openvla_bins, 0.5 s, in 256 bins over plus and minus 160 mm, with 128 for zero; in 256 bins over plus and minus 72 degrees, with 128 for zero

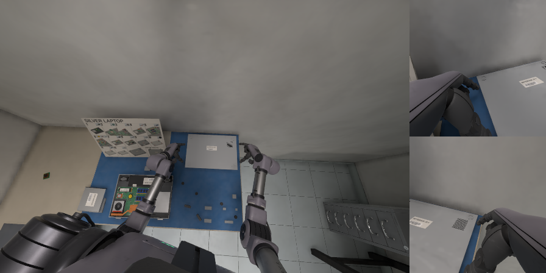R 237 104 883, -46 29 84, 12 -92 38, 71, tips 15 -12 123, 26 104 124, 5 44 74, -11 40 66, -27 38 59. L -146 102 884, 46 34 82, 2 92 -39, 69, tips 15 12 123, 26 -101 126, 5 -43 74, -11 -40 66, -27 -38 60. Base. Head 19 69. Camera 1710, 0 -36 -93

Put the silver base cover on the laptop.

128 126 128 128 128 128 189 128 128 128 128 128 128 128 128 128 128 128 128 128 128 128 128 127 129 128 128 128 184 128 128 128 128 128 128 128 128 128 128 128 128 128 128 128 128 128 128 128 128
